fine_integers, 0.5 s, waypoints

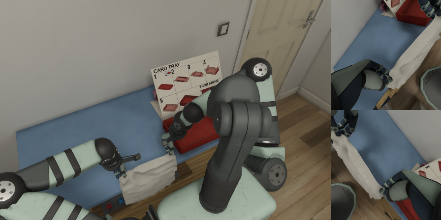R 347 -46 163, -38 6 -92, 92 13 -37, 0, tips 13 38 102, 14 48 105, 3 45 104, -11 41 103. L 348 152 149, -38 -6 -92, -92 13 37, 0, tips 15 -40 102, 19 -52 106, 3 -52 105, -11 -46 102. Base. Camera -87 206 911, 62 -33 -71, -47 -88 0
34702,-4561,16309,-18567,-20917,3001,0,1261,3778,10205,1371,4805,10547,279,4468,10376,-1064,4120,10254,34829,15238,14867,18607,-20890,-2986,0,1509,-4017,10174,1891,-5202,10561,305,-5153,10527,-1084,-4614,10184,0,0,0

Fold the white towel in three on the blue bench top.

38314,-4541,16272,-19172,-21759,1633,0,1566,5809,9113,1659,3122,9842,370,4015,10141,-1065,4160,10255,38020,15229,14642,19175,-21737,-1472,0,1610,-5921,9171,1706,-3502,9854,329,-4338,10191,-1085,-4607,10185,13,1,0
